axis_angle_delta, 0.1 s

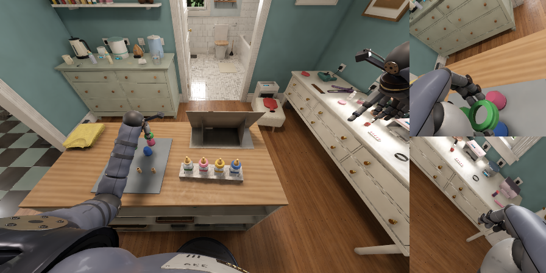R 604 -453 405, 0 -1 -100, 43 -90 0, 96, tips 15 -12 123, 21 106 124, 4 106 125, -13 107 122, -28 104 102. L 556 415 170, 2 1 -100, -79 -61 -2, 41, tips 15 -17 124, 24 -73 125, 6 -73 125, -10 -43 55, -22 -42 50. Base. Camera 128 16 706, 66 14 -74, 20 -98 0

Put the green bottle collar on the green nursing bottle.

right position: 0.0 0.0 0.0; thumb: 0.0 0.0 0.0
left position: -1.1 -5.4 1.6; rotation: -0.14 0.70 0.70 0.7; gripper: 2.7; thumb: 0.1 -1.1 -0.2; index: -0.2 0.6 -0.1; middle: 0.0 0.5 -0.1; ring: 0.0 0.0 0.0; little: 0.1 0.1 0.1
base: 0.0 0.0 0.0
